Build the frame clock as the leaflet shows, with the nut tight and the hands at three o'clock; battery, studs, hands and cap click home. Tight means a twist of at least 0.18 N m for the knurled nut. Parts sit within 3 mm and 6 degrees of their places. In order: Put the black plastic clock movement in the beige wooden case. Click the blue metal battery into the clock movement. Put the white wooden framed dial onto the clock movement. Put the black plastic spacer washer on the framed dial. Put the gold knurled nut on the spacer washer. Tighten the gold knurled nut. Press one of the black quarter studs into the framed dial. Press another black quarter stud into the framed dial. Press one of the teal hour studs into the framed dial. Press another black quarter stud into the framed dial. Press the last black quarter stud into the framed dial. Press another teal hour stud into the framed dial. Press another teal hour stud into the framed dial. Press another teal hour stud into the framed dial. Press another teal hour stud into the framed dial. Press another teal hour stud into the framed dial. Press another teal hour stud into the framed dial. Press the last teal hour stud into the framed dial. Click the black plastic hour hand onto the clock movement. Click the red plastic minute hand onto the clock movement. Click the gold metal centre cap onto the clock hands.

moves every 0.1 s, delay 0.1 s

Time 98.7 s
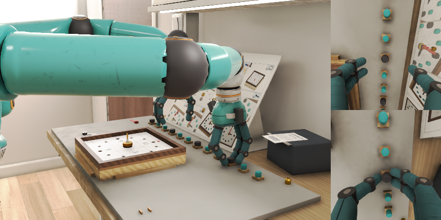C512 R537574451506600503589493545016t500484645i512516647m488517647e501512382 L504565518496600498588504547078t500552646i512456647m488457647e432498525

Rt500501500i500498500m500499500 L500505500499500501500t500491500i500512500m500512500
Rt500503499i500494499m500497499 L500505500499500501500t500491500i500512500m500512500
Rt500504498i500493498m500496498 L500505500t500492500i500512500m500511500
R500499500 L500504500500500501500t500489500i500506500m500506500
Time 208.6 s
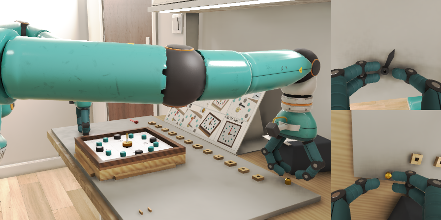C512 R564574423500600500439500580019t500481629i512518631m488518630e501515382 L433578519500600500529500404020t500519630i512482630m488482630e372500559

L500505500
L500500500
Lm500500501
L500500500
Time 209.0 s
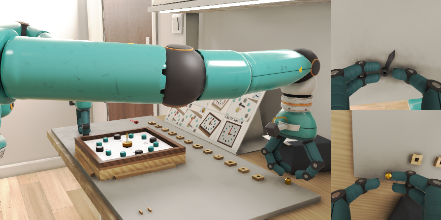C512 R563574423500600500439500580019t500481629i512518631m488518630e501515382 L433579519500600500529500404020t500519629i512482630m488482630e373501559

hold
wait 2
L500501500t500495500i500505500m500505500
L500502500
Lt500495500m500505500
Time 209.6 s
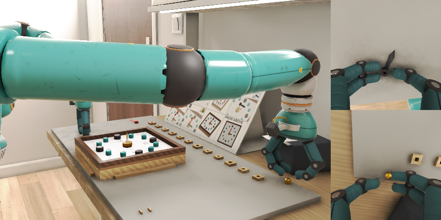C512 R564574423500600500439500580019t500481629i512518631m488518630e501515382 L433579519500600500529500404017t500517629i512484630m488484631e373501559

Lt500497500i500505500m500505500
Lt500497500i500504500m500505500
Li500504500m500505500
Lt500502500i500504500m500502500
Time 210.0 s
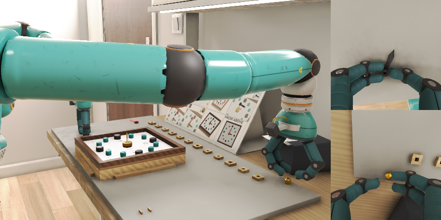C512 R564574423500600500439500580019t500481629i512518631m488518630e501515382 L433579519500600500529500404008t500514629i512489630m488489630e373501559

Li500504500m500499500
Li500504500
L500501500i500504500
L500496500t500498500i500499500m500501500
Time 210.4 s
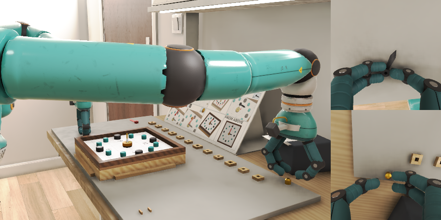C512 R564574423500600500439500580019t500481629i512518631m488518630e501515382 L433579519500600500529500404007t500515629i512493630m488489630e373501559

L500490499t500496498i500500499m500503499
L502480498499501500500t500494498i500501499m500504499
L505470494500504500500t500497499i500501499m500502499
L515462482500510500500i500502499
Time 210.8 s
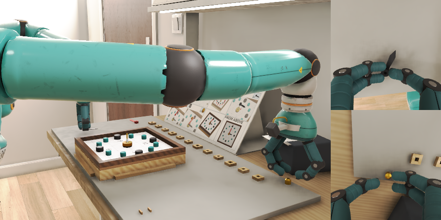C512 R564574423500600500439500580019t500481629i512518631m488518630e501515382 L433573519500600499528499404004t500513628i512492630m488490630e372499559

L525459469500517500500m500502499
L532470459500523500500t500498499m500503499e552495489
L536484453500527501500i500503499e563500482
L538494451500529501500e564505477
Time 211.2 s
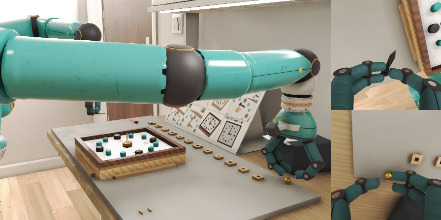C512 R564574423500600500439500580019t500481629i512518631m488518630e501515382 L444559504500600500501500400005t500513629i512492630m488490630e386496556

L538499450499528500500t500496498i500504498m500504498e560507472
L538500450499528499500e555506468
L537501451500528499500m500504498e551505464
L535503455500526499500e544505463
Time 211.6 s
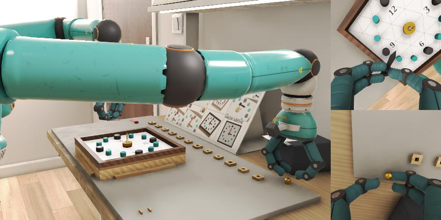C512 R564574423500600500439500580019t500481629i512518631m488518630e501515382 L461558483499600500459499409004t500513629i512493630m488491630e413498544

L530506460499522499500t500495498
L520507473499515499500i500504498
L511506486500508499500
L505503495500503499500
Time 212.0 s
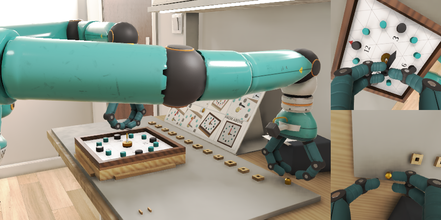C512 R564574423500600500439500580019t500481629i512518631m488518630e501515382 L472560468499600500435500424004t500513629i512493630m488491630e428501530

hold
L500500500
hold
hold
L500502500502500500500
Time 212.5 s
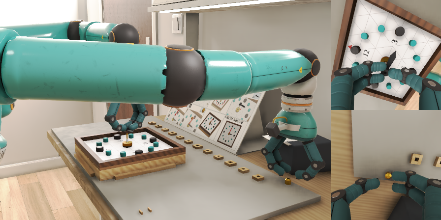C512 R564574423500600500439500580019t500481629i512518631m488518630e501515382 L472561467500600500434500425004t500512629i512493630m488491630e429501528

L500503500504500500500
L500504499506499500500
L499505499506499499500
L499506500
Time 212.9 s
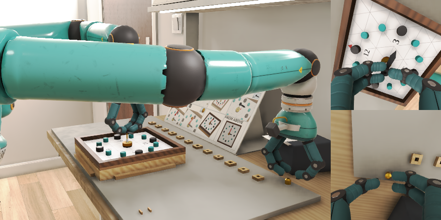C512 R564574423500600500439500580019t500481629i512518631m488518630e501515382 L472562467500600505434504425004t500512629i512493630m488491630e431501526

L500506500501500500500
L500506500
L500506500t500496498m500505497
L500506500
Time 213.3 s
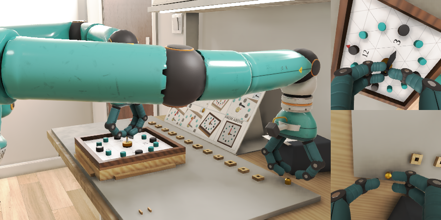C512 R564574423500600500439500580019t500481629i512518631m488518630e501515382 L472565467500600508435507425004t500512629i512493630m488491630e432502525

L500506500
L500505500
L500505500
L500506500
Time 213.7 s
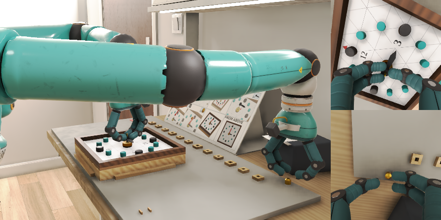C512 R564574423500600500439500580019t500481629i512518631m488518630e501515382 L472567467501600508435507425004t500513629i512493630m488491630e432503525

L500506500
L500504500
L500503500
hold
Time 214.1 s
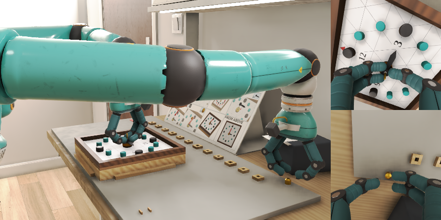C512 R564574423500600500439500580019t500481629i512518631m488518630e501515382 L472568467501600508435507425004t500513629i512493630m488491630e432504525

hold
L500500500
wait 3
Lt500497499i500502499m500503499
L500501500t500499500i500501500m500501500
L500502500t500501500i500499500m500499500
Lt500503500i500497500m500497500
Lt500504500i500496500m500496500
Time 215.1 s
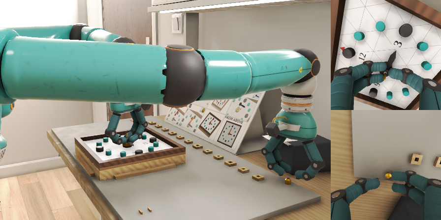C512 R564574423500600500439500580019t500481629i512518631m488518630e501515382 L472569467501600508435507425005t500514629i512493630m488490630e432504525

Lt500507500i500490500m500493500
Lt500509501i500488500m500492500
L499501500t500509502i500492501
Lt500508503
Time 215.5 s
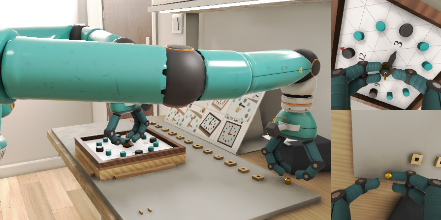C512 R564574423500600500439500580019t500481629i512518631m488518630e501515382 L472569467500600508435507425020t500520629i512483630m488483630e432504525

Lt500499501m500499501
hold
hold
L500498500499500500500t500498499
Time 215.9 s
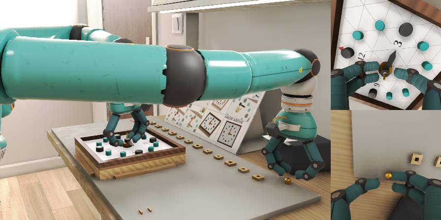C512 R564574423500600500439500580019t500481629i512518631m488518630e501515382 L472569467500600508435507425024t500522630i512481631m488481631e432504525

L501496500497500500500
L500492501495500501500
L500485501494500501500
L500480504495498500500t500499500i500501500m500501500
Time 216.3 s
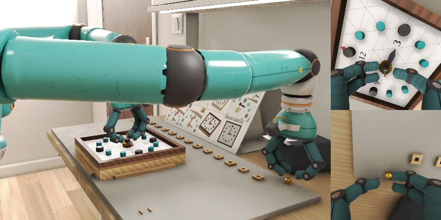C512 R564574423500600500439500580019t500481629i512518631m488518630e501515382 L472567467500600504435503424023t500521629i512481631m488481631e431504527

L500481510498496500500t500497499i500503499m500503499
L500485522500491500500t500499500i500501500m500501500
L500493539500484500500t500499500
L499499553500479501500
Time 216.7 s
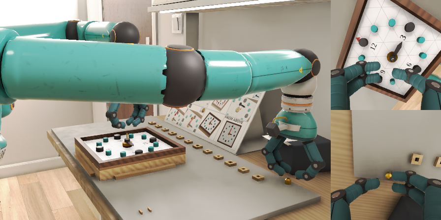C512 R564574423500600500439500580019t500481629i512518631m488518630e501515382 L472560472500600500440500420019t500519629i512483630m488483630e427501531

L499501560500476501500
L499500561500475500500
L499500562500475500500
L499500562501475500500e470495519
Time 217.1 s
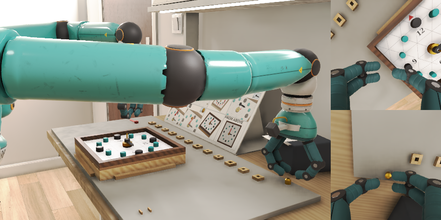C512 R564574423500600500439500580019t500481629i512518631m488518630e501515382 L472559497500600499471499404019t500519629i512482631m488483631e414501544

L499501562501474500500e474495515
L500500562501474500500e477496512
L499501562500475501500
L499504561500476500500
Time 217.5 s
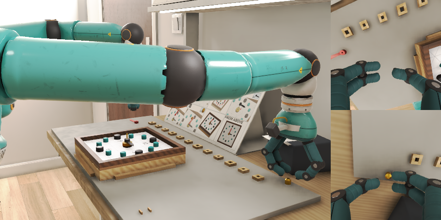C512 R564574423500600500439500580019t500481629i512518631m488518630e501515382 L472559527500600499513499401019t500519629i512482631m488483631e402499551

L499513559501476500500
L499523552501479500500
L500534536501485500500
L500535521501491500500
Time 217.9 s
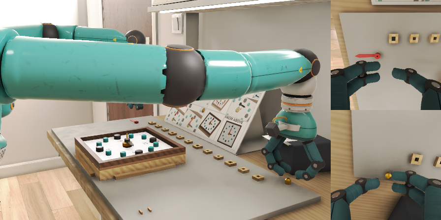C512 R564574423500600500439500580019t500481629i512518631m488518630e501515382 L471566551499600499545499411019t500519629i512482631m488483631e397502553

L500523508
L500510502
L500503500
hold
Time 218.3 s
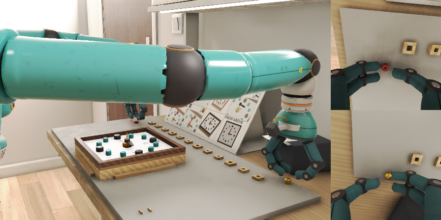C512 R564574423500600500439500580019t500481629i512518631m488518630e501515382 L471575554499600499549500413019t500519629i512482631m488483631e397507554

hold
L500501499
L500503499
L499504499
L499505499
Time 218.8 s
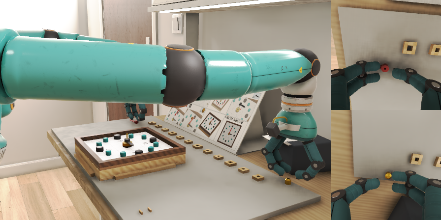C512 R564574423500600500439500580019t500481629i512518631m488518630e501515382 L471576554500600500549500413019t500519629i512482631m488483631e397507554

L500506500
L500506500
L500506500
L500506499
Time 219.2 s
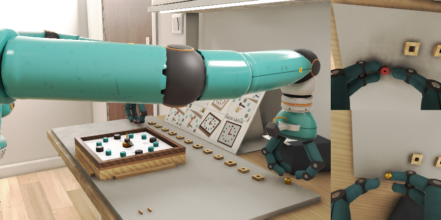C512 R564574423500600500439500580019t500481629i512518631m488518630e501515382 L471578554500600500549500413019t500519629i512482631m488483631e397508554

L500506500
L500500500m500499500
Li500499501
hold
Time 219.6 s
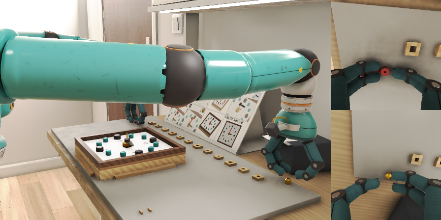C512 R563574423500600500439500580019t500481629i512518631m488518630e501515382 L470579554500600500549500413019t500519629i512483630m488483630e397509554

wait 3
L500501500t500495500i500504500m500505500
L500502500i500505500
hold
L500502499t500497500i500504500m500505500
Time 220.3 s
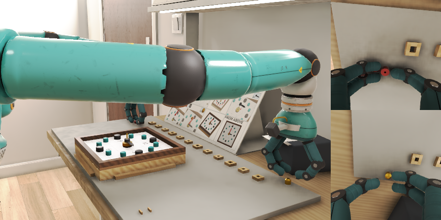C512 R564574423500600500439500580019t500481629i512518631m488518630e501515382 L470579554500600500549500413014t500516629i512485630m488485630e397509554

Lt500497500i500504500m500504500
Li500504501m500504501
Lt500502501i500501501m500504501
Lt500502500i500499500m500505500
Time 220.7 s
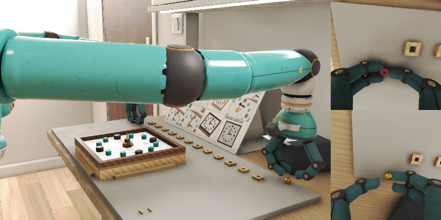C512 R564574423500600500439500580019t500481629i512518631m488518630e501515382 L471579554500600500549500413007t500513629i512489630m488489630e397509554

Li500498500m500505500
L500501500t500499500i500500501m500502500
L500497500t500497499i500502500m500501499
L500490499501501499500t500495498i500504499m500501498
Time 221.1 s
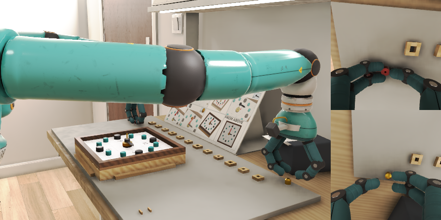C512 R564574423500600500439500580019t500481629i512518631m488518630e501515382 L470579554500600500549500413007t500515629i512488630m488493631e397509554

L500479496501502499500m500502498
L500470491500505500500t500497499
L501464475500513500500t500497498
L501463460500521500500
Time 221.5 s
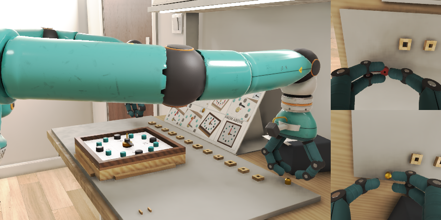C512 R564574423500600500439500580019t500481629i512518631m488518630e501515382 L470571552500600500546500411005t500513629i512489630m488492630e396505554

L501473448500527500500i500504498
L501487441500531501500t500496498m500503499
L500497437500533501500
L501499437499533500500e522499489
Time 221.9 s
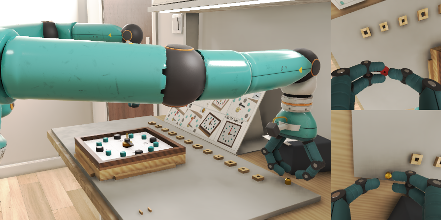C512 R564574423500600500439500580019t500481629i512518631m488518630e501515382 L471560531500600501509501400004t500512628i512490630m488493630e399501552

L501500438499533500500t500496498i500504498e525498486
L501500438499533500500m500503498
L501501438499533500500
L500501438500532501500
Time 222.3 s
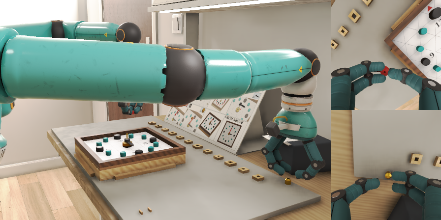C512 R564574423500600500439500580019t500481629i512518631m488518630e501515382 L471559507501600501466501406004t500512628i512490630m488493630e410500546

L501500439500532500500
L501500441499531500500
L500502451499526500500
L500503463499520500500
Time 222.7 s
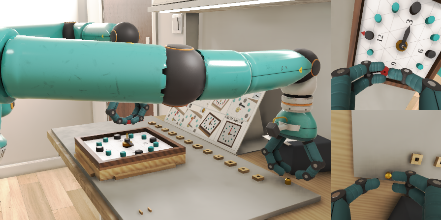C512 R564574423500600500439500580019t500481629i512518631m488518630e501515382 L472560477500600501422501437003t500512628i512490630m488493630e424502535

L500503479500511500500
L501502492500504500500
hold
hold
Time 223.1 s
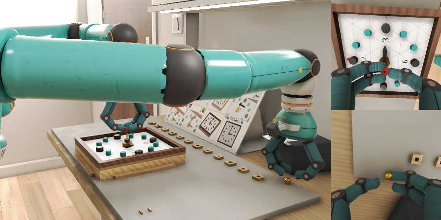C512 R564574423500600500439500580019t500481629i512518631m488518630e501515382 L472561467500600501412501453003t500512628i512490630m488493629e430503528

hold
L499501501499501499500
L499502501498503497500
L500504502497505496500
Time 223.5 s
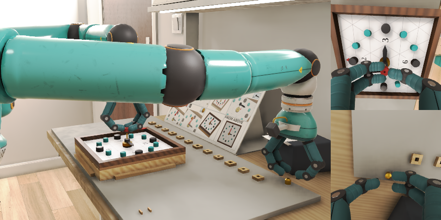C512 R564574423500600500439500580019t500481629i512518631m488518630e501515382 L472561467501600500411501454003t500512628i512490630m488493629e429504529

L500504502497506496500
L500504501498505497500
L500505500498503498500
L500506500
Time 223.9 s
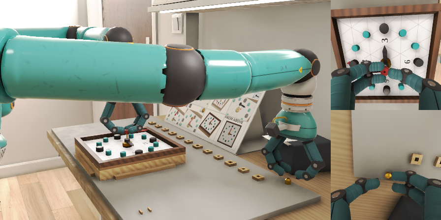C512 R564574423500600500439500580019t500481629i512518631m488518630e501515382 L472563467506600496408504461003t500512628i512490630m488493629e427505532

L500506501
L500506500
L500506500
L500506500e501499499
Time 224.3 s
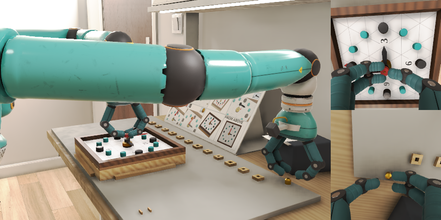C512 R564574423500600500439500580019t500481629i512518631m488518630e501515382 L472565467507600495408504462003t500512628i512490630m488493629e426507532

L500505500
hold
hold
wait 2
R499502501
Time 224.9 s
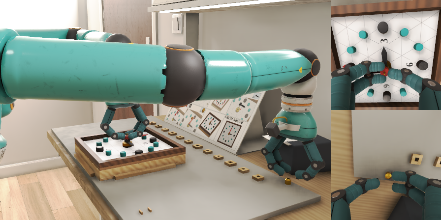C512 R564574423500600500439500580019t500481629i512518631m488518630e501515382 L472567467507600495408504462003t500512628i512490630m488494629e426507532

R498504501
R498505500
R499506500 L500502500
R500506500
